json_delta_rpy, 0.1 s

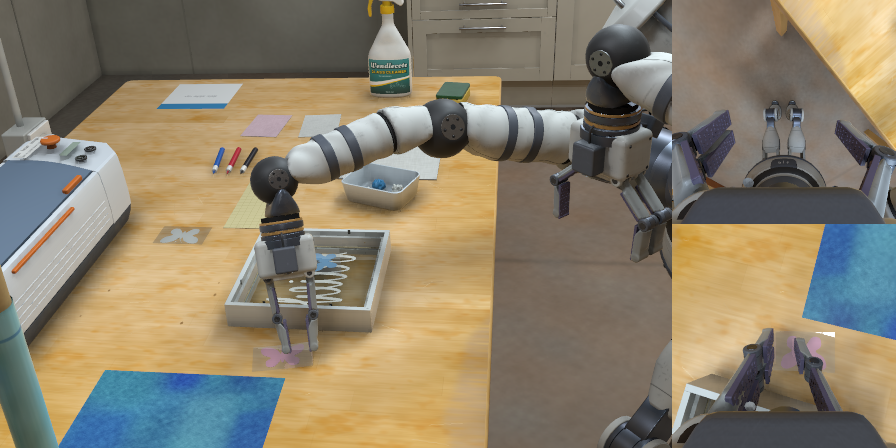R 628 -291 32, 19 41 -89, 87 -50 -5, 26. L 343 -1 218, 0 0 -100, 0 -100 0, 120. Camera 1111 598 773, -47 -74 -48, -82 57 -8

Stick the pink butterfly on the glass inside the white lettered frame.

{"right": {"position": {"x": 0.0, "y": 0.0, "z": 1.1}, "rotation": {"roll": -0.5, "pitch": -0.1, "yaw": -0.1}}}
